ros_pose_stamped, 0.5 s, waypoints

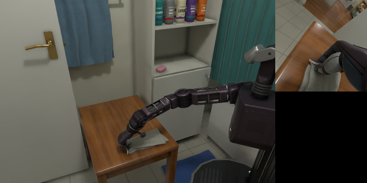R 600 156 519, -7 -5 -100, 81 58 -8, 0, tips 12 29 105, 15 42 105, 5 37 53, -9 36 47, -18 35 43. Camera 239 829 1299, 34 -80 -49, -92 -38 -2
pose: {position: {x: 0.6003, y: 0.1564, z: 0.5194}, orientation: {x: -0.455, y: -0.890, z: 0.037, w: 0.018}}
gripper: {position: 0.0000}
thumb: {thumb_x: 0.0120, thumb_y: 0.0288, thumb_z: 0.1053}
index: {index_x: 0.0150, index_y: 0.0417, index_z: 0.1052}
middle: {middle_x: 0.0053, middle_y: 0.0374, middle_z: 0.0531}
ring: {ring_x: -0.0088, ring_y: 0.0358, ring_z: 0.0470}
little: {little_x: -0.0184, little_y: 0.0354, little_z: 0.0429}

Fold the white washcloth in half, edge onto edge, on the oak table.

pose: {position: {x: 0.6086, y: 0.1632, z: 0.5192}, orientation: {x: -0.455, y: -0.890, z: 0.037, w: 0.018}}
gripper: {position: 0.0181}
thumb: {thumb_x: 0.0125, thumb_y: 0.0172, thumb_z: 0.1044}
index: {index_x: 0.0127, index_y: 0.0590, index_z: 0.1052}
middle: {middle_x: 0.0053, middle_y: 0.0360, middle_z: 0.0619}
ring: {ring_x: -0.0087, ring_y: 0.0334, ring_z: 0.0557}
little: {little_x: -0.0174, little_y: 0.0334, little_z: 0.0479}
